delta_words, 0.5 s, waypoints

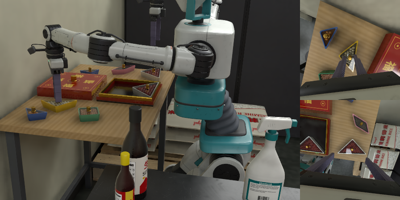R 38 365 1808, 0 100 0, 18 0 98, 128. L -356 513 1349, 0 100 0, -33 0 94, 31. Base. Camera 562, 1 36 93, 100 -3 0

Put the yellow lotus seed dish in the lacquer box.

R right 1 away 1 L right 1 down 10 B500500500
